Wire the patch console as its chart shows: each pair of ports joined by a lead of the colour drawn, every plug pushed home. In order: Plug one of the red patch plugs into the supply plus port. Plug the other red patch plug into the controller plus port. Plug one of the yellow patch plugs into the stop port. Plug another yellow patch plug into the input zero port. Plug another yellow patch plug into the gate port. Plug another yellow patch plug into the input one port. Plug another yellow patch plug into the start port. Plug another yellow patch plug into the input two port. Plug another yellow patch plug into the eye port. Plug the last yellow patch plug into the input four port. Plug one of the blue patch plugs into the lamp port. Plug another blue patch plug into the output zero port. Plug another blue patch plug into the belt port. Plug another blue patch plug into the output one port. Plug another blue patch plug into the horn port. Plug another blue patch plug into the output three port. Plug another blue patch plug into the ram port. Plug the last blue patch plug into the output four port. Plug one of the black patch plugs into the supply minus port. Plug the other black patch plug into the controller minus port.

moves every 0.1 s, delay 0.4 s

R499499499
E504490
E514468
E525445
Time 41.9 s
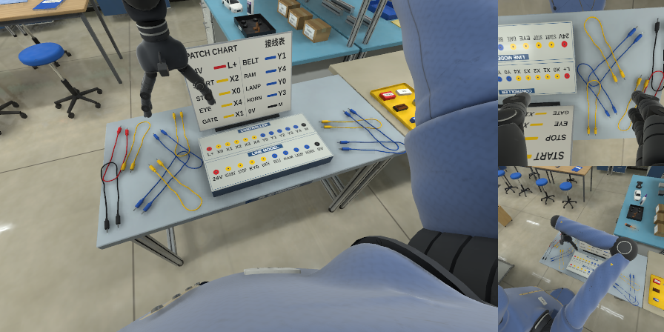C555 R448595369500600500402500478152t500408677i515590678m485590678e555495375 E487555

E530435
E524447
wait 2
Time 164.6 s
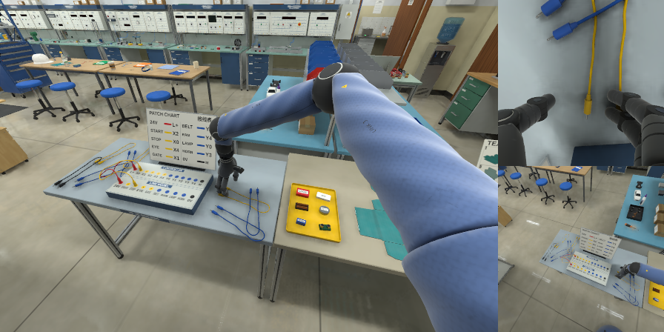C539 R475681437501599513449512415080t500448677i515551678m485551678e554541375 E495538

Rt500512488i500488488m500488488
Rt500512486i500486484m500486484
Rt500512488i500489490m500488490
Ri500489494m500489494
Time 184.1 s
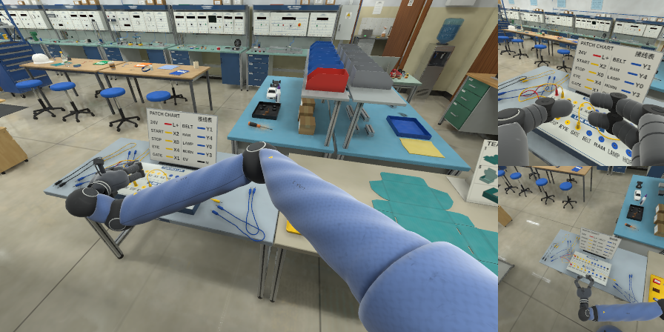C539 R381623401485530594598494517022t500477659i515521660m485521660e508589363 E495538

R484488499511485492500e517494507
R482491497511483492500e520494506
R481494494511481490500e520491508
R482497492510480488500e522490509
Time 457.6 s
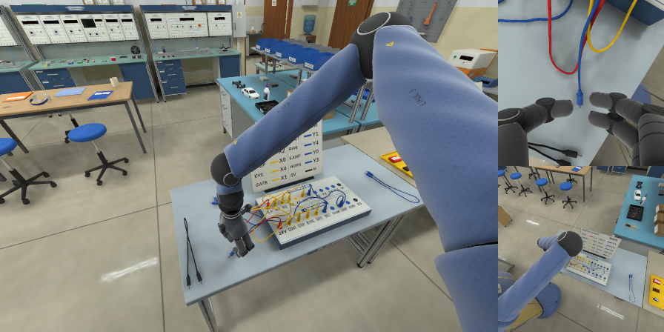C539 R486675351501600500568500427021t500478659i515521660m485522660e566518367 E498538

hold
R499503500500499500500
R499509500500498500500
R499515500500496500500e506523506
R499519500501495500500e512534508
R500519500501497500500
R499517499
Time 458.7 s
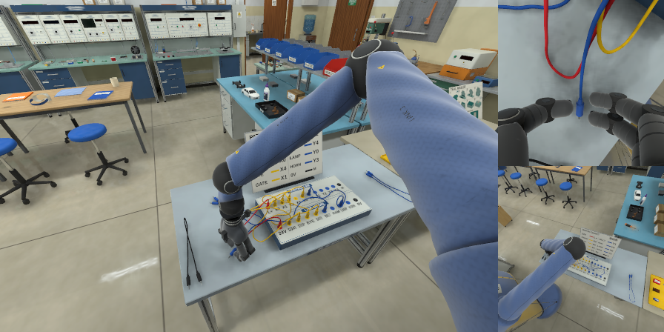C539 R486684351500600500572500431021t500478659i515521660m485522660e567529369 E498538

hold
Rt500505500i500495500m500495500
hold
Ri500495500m500495500
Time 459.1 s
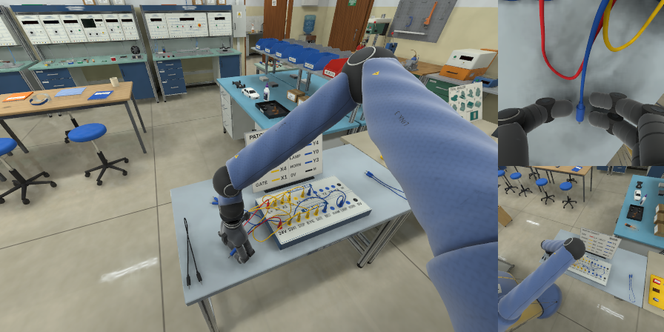C539 R486687351500600500573500432021t500478659i515521660m485522660e567532370 E498538

Rt500503500i500495500m500495500
Rt500503500i500495500m500495500
Rt500503500i500495500m500495500
Rt500498500i500495500m500500499
Ri500498500
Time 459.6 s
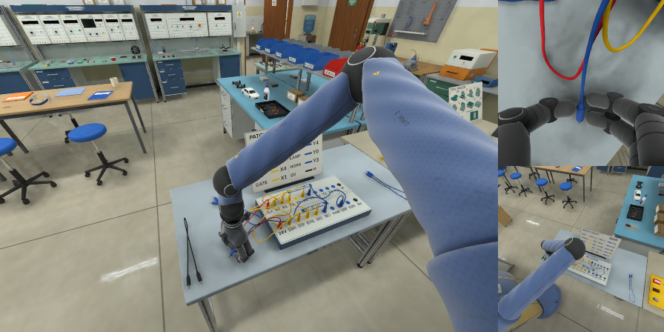C539 R486687352500600500573500432012t500482658i515516660m485517660e567532370 E498538

Rt500506496i500496497m500495497
Rt500512494i500493495m500490496
Rt500510495i500494496m500492497
Rt500509496m500492497
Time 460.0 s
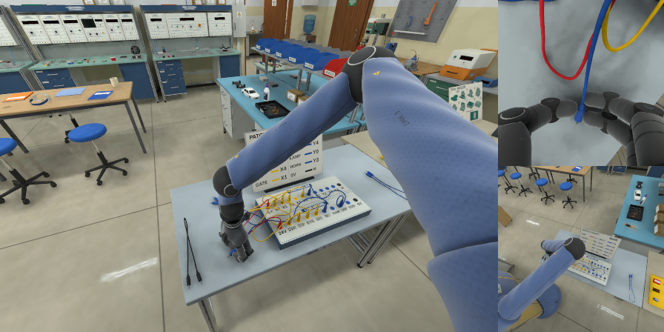C539 R486687352500600500573500432007t500483659i515512661m485514661e567532370 E498538

Rt500509495i500493496
Rt500510495m500491496
hold
hold
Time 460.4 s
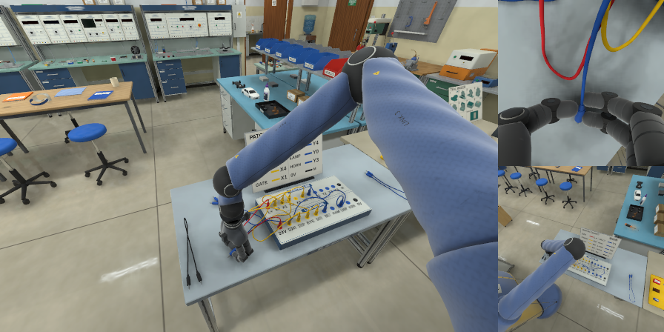C539 R486687352500600500573500432004t500485658i515510659m485512659e567532370 E498538

Rt500510494i500492496
Rt500511494m500490495
hold
Ri500491496
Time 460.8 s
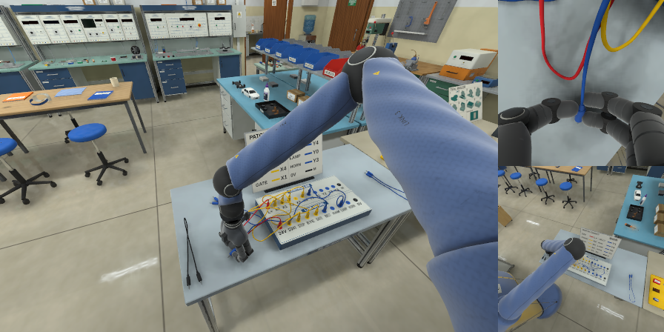C539 R486687352500600500573500432003t500485658i515510659m485512660e567532370 E498538

R499498499t500511494m500489495
R500495499t500512493i500491495
R500489499
R500481498500501500500i500491495
R500473499500505500500
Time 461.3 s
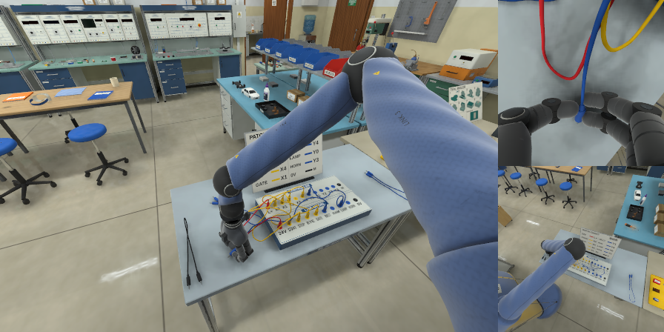C539 R486687352500600500573500432003t500485658i515510659m485512660e567532370 E498538

R501467500500510500500
R502465501500517500500t500513493i500490495m500488494e513478493
R503466502500523500500e515480493
R504468502500528500500e517484493
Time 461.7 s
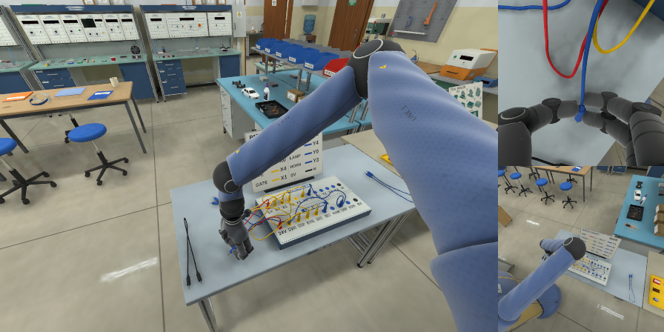C539 R486681351500600500572500430003t500486658i515509659m485512660e568529369 E498538

R504469502499530500500t500513492e518487493
R505470502499531499500e516487493
R504470502500531499500e514486493
R504471501500530500500e515486492
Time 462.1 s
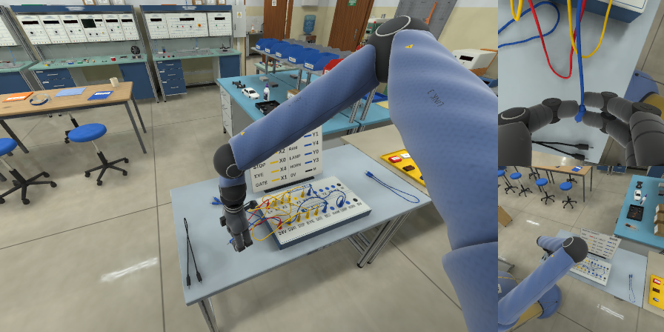C539 R487667353499600501549501413002t500486658i515509659m485512660e574519367 E498538

R505469502500531500500
R506469502500531499500
R505469503499531500500
R505470503499531500500
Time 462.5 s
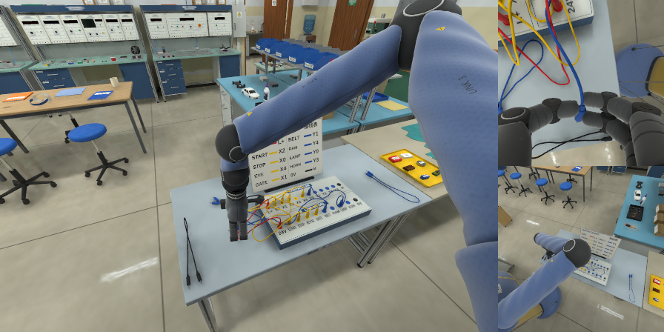C539 R490653353499600500503500400002t500486658i515509659m485512660e581512363 E498538

R505470503500531499500e514486491
R504470502500531499500e512486491
R504469502500531500500e514487490
R506470502500531500500e515487489
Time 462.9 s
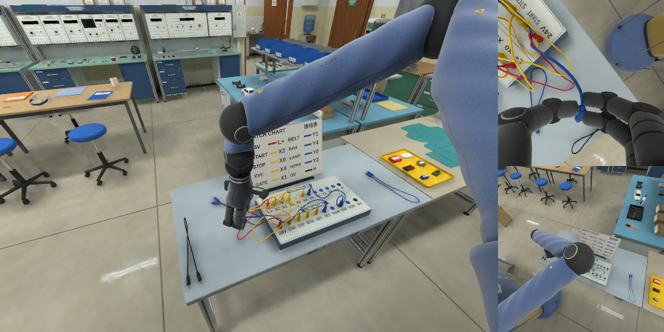C539 R492642355499600500463500407002t500486658i515509659m485512660e589506359 E498538

R507470503499531500500
R506471502499530500500
R506471502500531499500
R506472503499531499500e512490490
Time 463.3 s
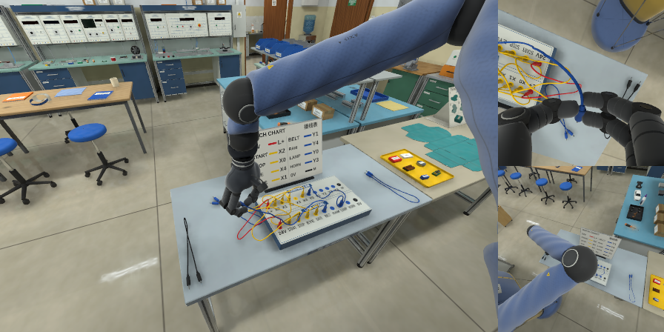C539 R495627357499600501420500440002t500486658i515509659m485512660e595500355 E498538

R507473506498531500500e513491490
R510478512497530500500e516492489
R514485517495529501500e517489486
R519491524493529502500e525499488
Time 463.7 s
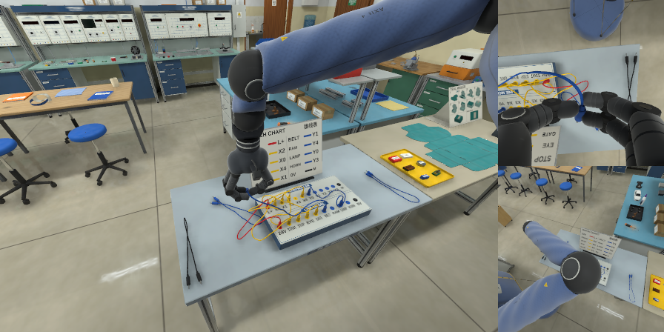C539 R498616358499600501403499477002t500486658i515509659m485512660e601495350 E498538

R522494529491529504500e533515493
R524498532491529506500e538526495
R525499534492529507500e540528493
R524499533493528508500e540529491
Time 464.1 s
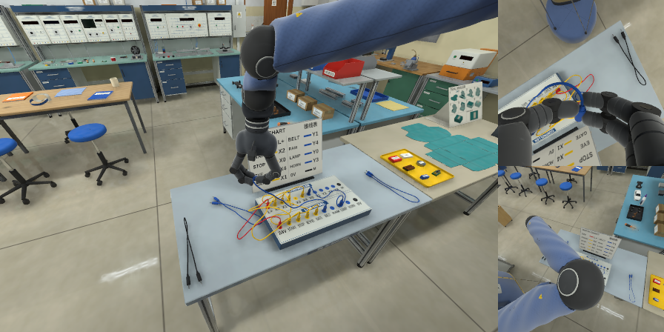C539 R503607363498600496403499524002t500486658i515509659m485512660e607489345 E498538

R523500532494528508500e542535490
R525501532495527509500e544541488
R528505531495523511500e545541484
R533512529495517514500e546541479
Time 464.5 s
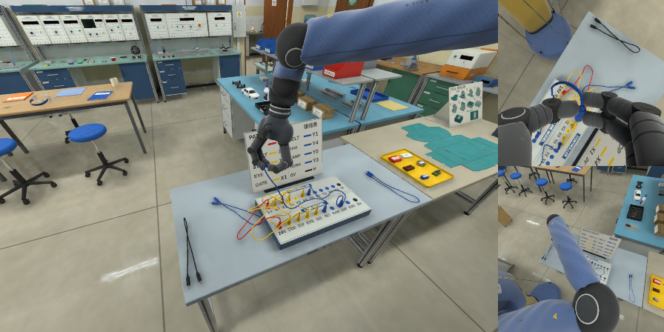C539 R515606379483597486427497568002t500486658i515509659m485512660e622498341 E498538

R538519526495512516500e545544476
R543526524496506517500e541546476
R546531524496502519500e535545478
R547534524495500520500e526543484
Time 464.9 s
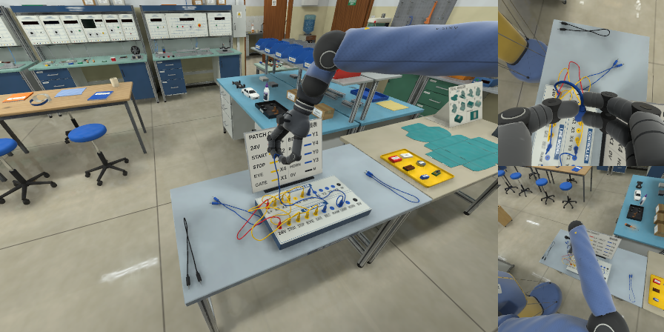C539 R526607394463592486457496590002t500486658i515509659m485512660e641514336 E498538

R548535523495498520500e518540491
R547535522496498520500e510537497
R546535521496499520500e500535503
R541537518496499518500e492533511
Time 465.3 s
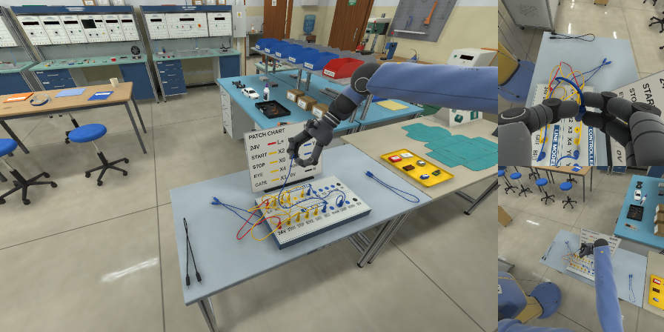C539 R545619405439577483466494594002t500486658i515509659m485512660e657532326 E498538

R534539516497499515500e486532518
R523541512498499511500e482530521
R514541507498499507500
R506536502499500503500
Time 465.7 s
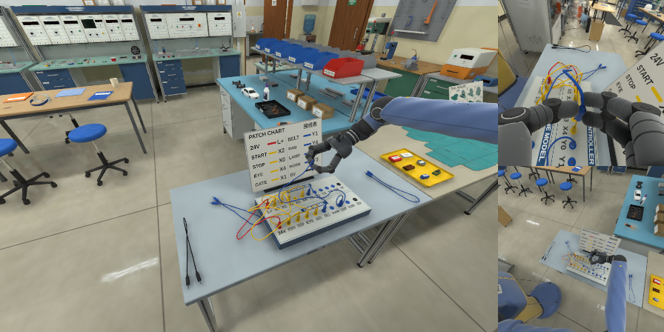C539 R566635415419554476466490593002t500486657i515509659m485512660e661547324 E498538

R502531499
R500521497
R499513499
R498506500500500500500
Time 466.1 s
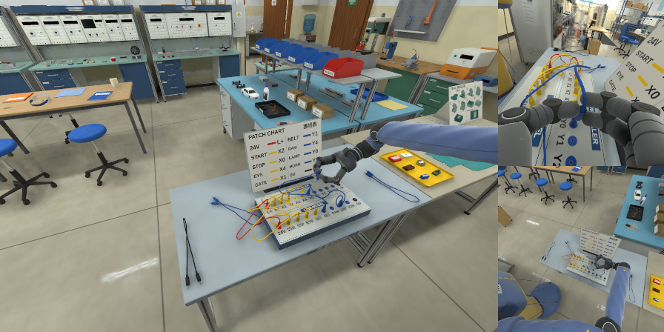C539 R575651419413541473466488593001t500487657i515508659m485512660e655559331 E498538

hold
hold
hold
hold
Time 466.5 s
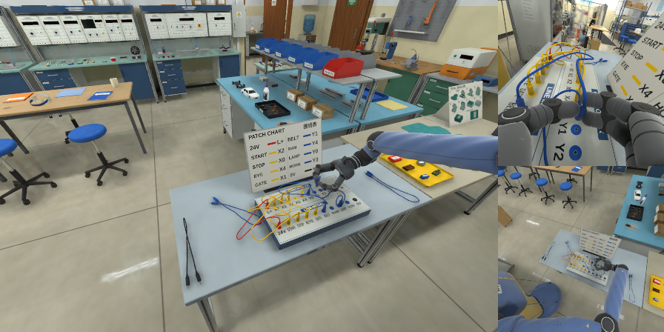C539 R576662420412540473466488593001t500487657i515508659m485512660e652566333 E498538

hold
hold
R498498498
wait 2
R499500499502500498500
R499502498503499497500
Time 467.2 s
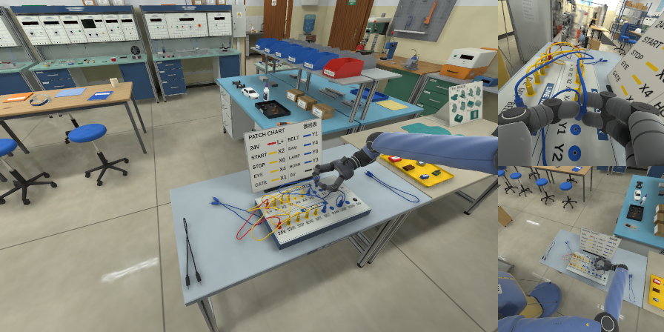C539 R576662420412540473466488593000t500487657i515508659m485512660e652566334 E498538

R498504498505498495500
R498506499506498493500
R498506498507498492500
R498506498507498492500
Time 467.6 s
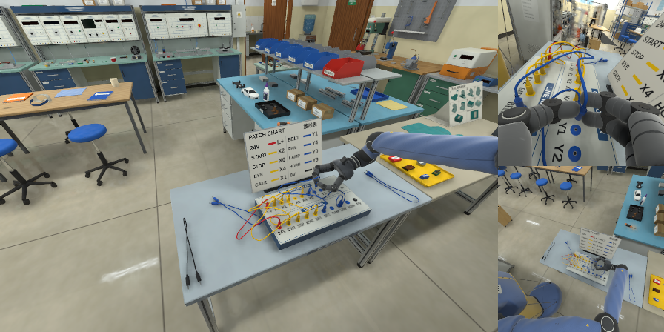C539 R576663419413541474466488593000t500487657i515507659m485512660e652566333 E498538

R499503499506498494500
R499503498504498496500
hold
R499499499501500499500t500512493i500492495m500487493
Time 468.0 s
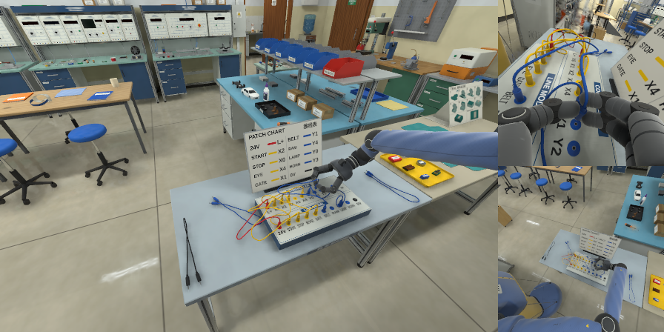C539 R575666419418551475462483591000t500487657i515507659m485512660e653562333 E498538

hold
hold
hold
R498498498502499499500
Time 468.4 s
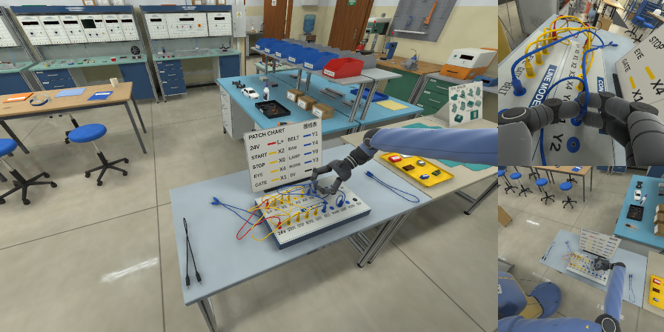C539 R575668419422557476459480589000t500487657i515506658m485512660e653560334 E498538

R498499498503497499500
R498500499
R498501499
R499502498501500500500
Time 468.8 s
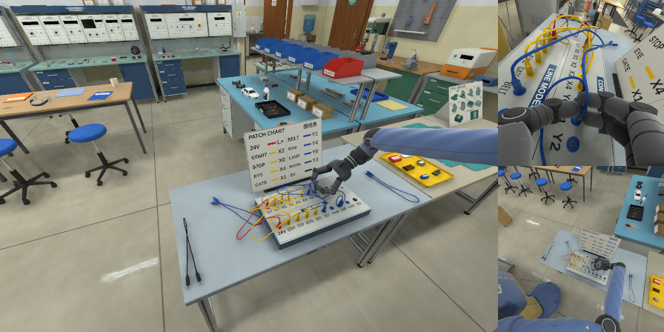C539 R575668419422558477459480589000t500487657i515505658m485512660e653560333 E498538

R499501499
R499500499
R498500499
hold
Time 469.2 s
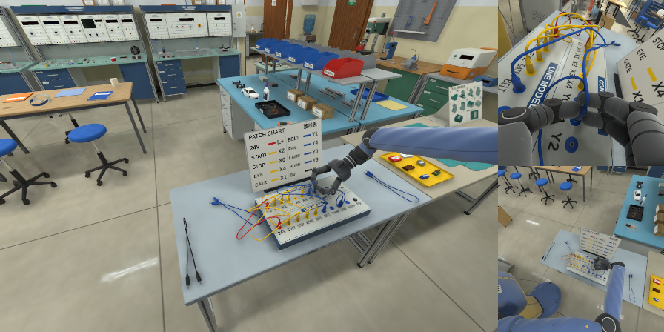C539 R575669419423559476456478587000t500487657i515505658m485512660e652559334 E498538

hold
hold
hold
hold
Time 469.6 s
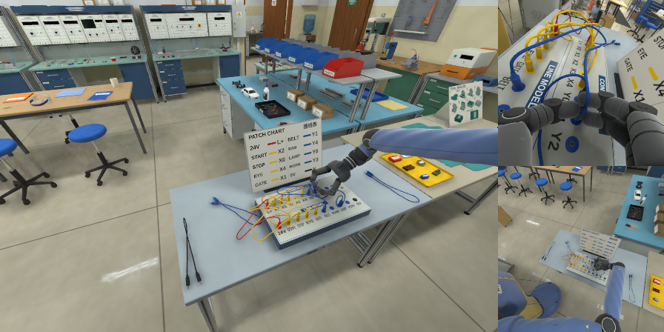C539 R575670419423559477456477587000t500487657i515505658m485512660e653560334 E498538

R499500499
R499502499
R499504498
R499506498
R499506498e495504504
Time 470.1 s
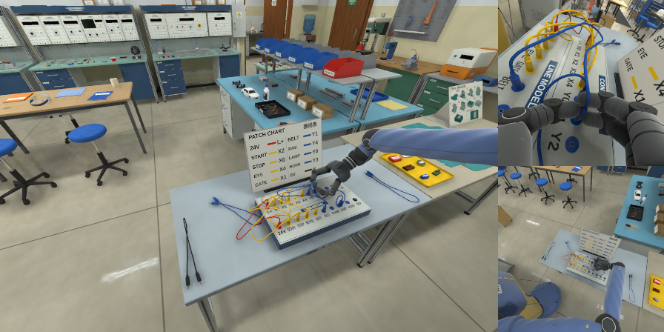C539 R575670419423559477456477587000t500487657i515505658m485512660e653560334 E498538

R499506498e496504506
R499507499e494506505
R499508499
R499506499
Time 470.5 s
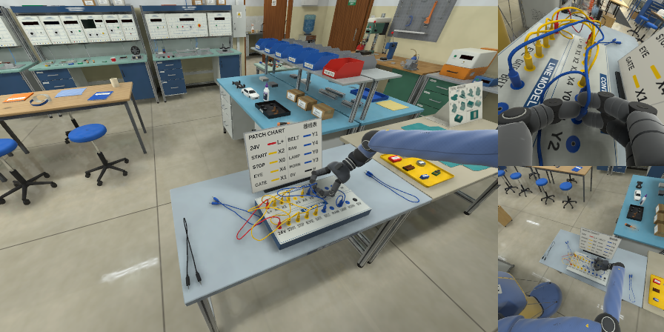C539 R575672419423559477456477587000t500488656i515505658m485513660e652561334 E498538

hold
hold
R499499499500500500500
hold
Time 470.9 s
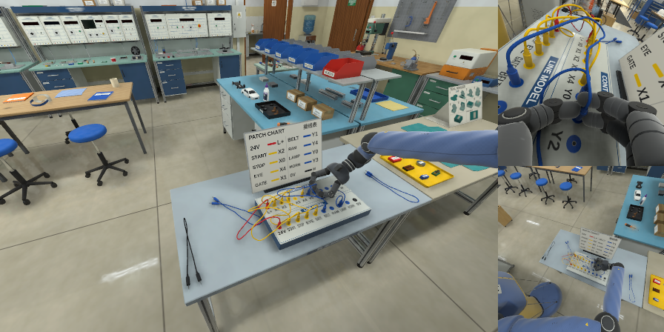C539 R575673419423559477456477587000t500488656i515504658m485513659e652561335 E498538

R499499499
hold
R499498498
hold
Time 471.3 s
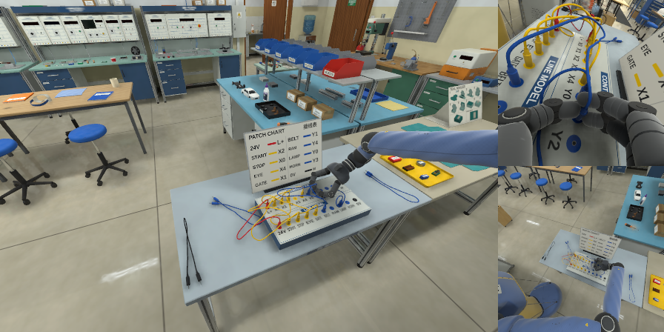C539 R575673419423560477456477587000t500488656i515504657m485513659e652561335 E498538

hold
hold
Rt500512494m500486494
Rt500507496i500500498m500491496
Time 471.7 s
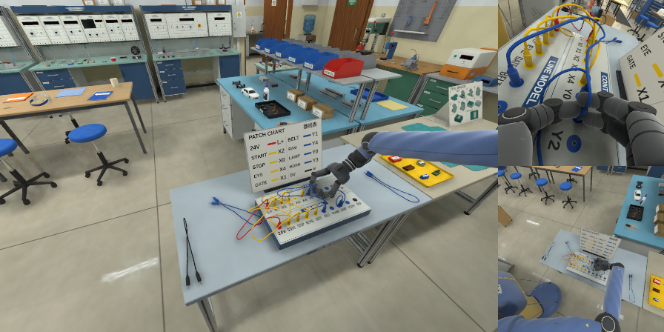C539 R575673419423560477456477587000t500488656i515504658m485513659e652560334 E498538

Rt500497500i500510501m500501499
R498498499t500490502i500515502m500507500
Rt500489502i500516502m500508500
Rt500490502i500513501m500508501
Rt500496501i500505501m500504501
Rt500500501m500501500
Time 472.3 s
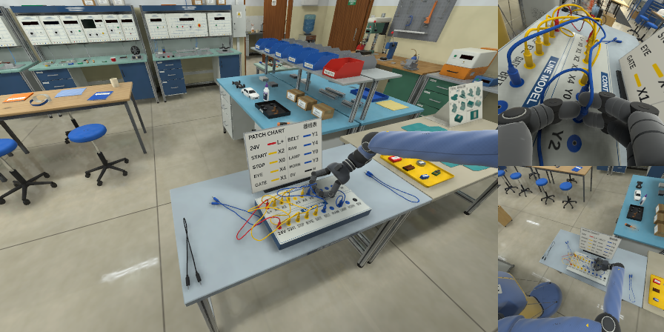C539 R575673419423559477456477587000t500488656i515506658m485514659e652560334 E498538

R500499499t500501500i500499500m500499500
R502501500
R504502501499500500500
R509498504
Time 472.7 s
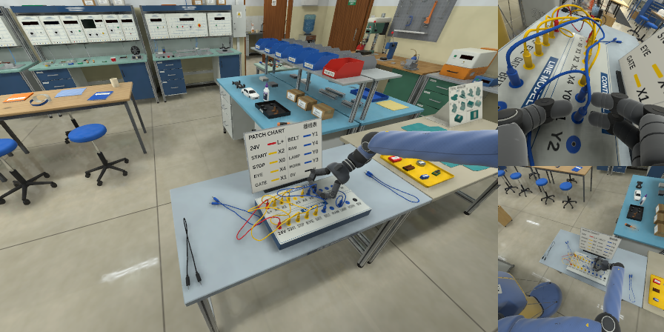C539 R575673419423559477456477587023t500476659i515522660m485522660e652560334 E498538

R513492506
R517483507501501499500
R520475509502501497500
R522463510502501496500
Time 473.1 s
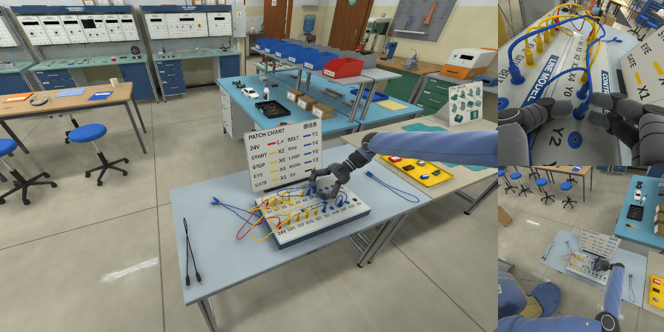C539 R576674419423559476456477587021t500477658i515522660m485521660e651561335 E498538

R521451511502501494500
R521444511503501493500
R520442511504501493500
R519446510503501493500
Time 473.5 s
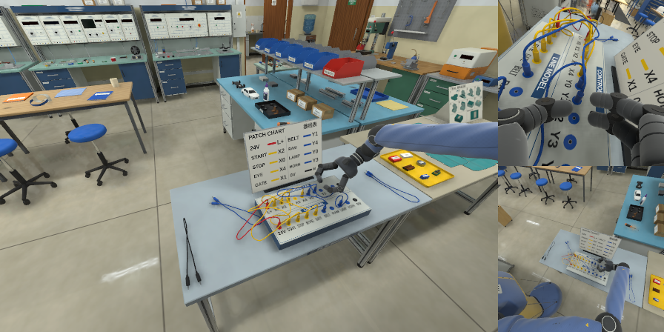C539 R584668423424561478457477587021t500477658i515521660m485521660e651556335 E498538

R516452508502501493500
R511465505501501495500e492483504
R506477502501500497500e492495506
R503490500
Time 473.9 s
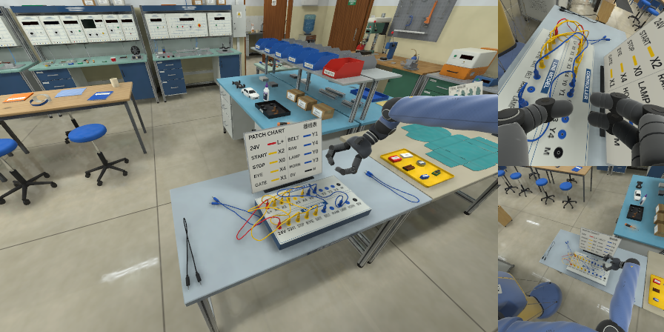C539 R594645429429568483457477587021t500477658i515521660m485521660e654540331 E498538

hold
R498498499
hold
hold
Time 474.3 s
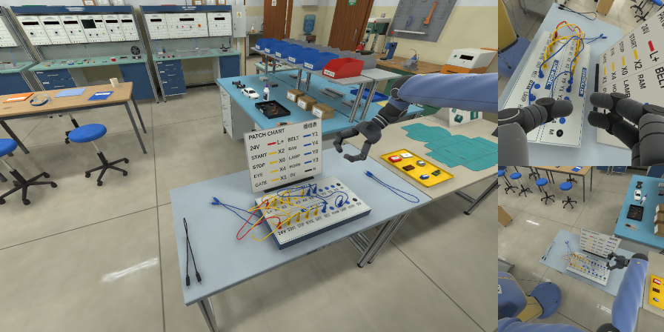C539 R600629432434574487457477587021t500477658i515521660m485521660e653531330 E498538

hold
B501499499
B503495496
B506488492
B510482489
